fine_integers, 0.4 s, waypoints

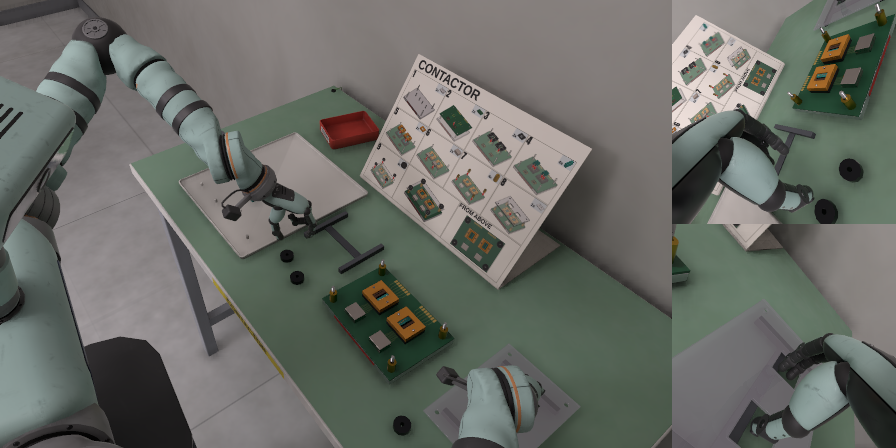R 624 -309 880, -1 0 -100, 99 11 -1, 54, tips 12 6 105, 18 73 105, 3 72 105. L 487 128 957, 0 0 -100, -91 41 0, 26, tips 13 -13 105, 12 -66 106, 5 -37 62. Base. Camera 211 -488 1647, 36 61 -70, 86 -51 0
62409,-30948,88001,-20956,-23323,36,5354,1227,625,10452,1759,7250,10547,344,7229,10539,48743,12801,95747,-17007,26382,-21,2587,1263,-1271,10451,1244,-6563,10576,481,-3673,6175,0,0,0

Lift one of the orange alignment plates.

62028,-29979,92552,-21008,-23277,19,5345,1225,646,10455,1756,7240,10549,349,7321,10538,48737,12813,95755,-17006,26384,-29,2546,1248,-1266,10450,1239,-6475,10573,476,-3639,6146,7,-8,0
